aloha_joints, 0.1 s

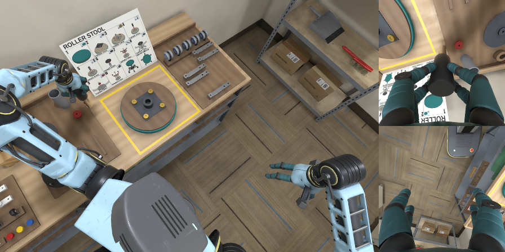R joints 115 71 -83 114 -69 115 138, 376 -302 1188, 0 0 -100, 0 100 0, 112, tips 19 -66 131, 19 66 131, -19 66 131, -19 -66 131. L joints 3 147 -49 114 -42 36 119, 307 573 1032, 12 17 -98, -78 62 1, 19, tips 19 17 129, 19 -18 130, -19 -20 131, -19 20 130. Torso joints 733. Base. Camera 118 -10 1861, 34 11 -93, 51 -86 9
[0.054, 2.558, -0.854, 1.981, -0.729, 0.632, 2.069, 0.17, 0.019, 0.017, 0.129, 0.019, -0.018, 0.130, -0.019, -0.020, 0.131, -0.019, 0.020, 0.130, 2.016, 1.245, -1.449, 1.985, -1.196, 2.000, 2.402, 1.00, 0.019, -0.066, 0.131, 0.019, 0.066, 0.131, -0.019, 0.066, 0.131, -0.019, -0.066, 0.131, 0.733, 0.000, 0.000, 0.000]

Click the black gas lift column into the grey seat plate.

[0.085, 2.479, -0.622, 2.042, -0.919, 0.726, 2.190, 0.04, 0.018, 0.001, 0.123, 0.019, 0.008, 0.117, -0.019, 0.009, 0.116, -0.019, -0.010, 0.115, 2.015, 1.248, -1.450, 1.987, -1.196, 1.998, 2.401, 1.00, 0.019, -0.066, 0.131, 0.019, 0.066, 0.131, -0.019, 0.066, 0.131, -0.019, -0.066, 0.131, 0.733, 0.000, 0.000, 0.000]
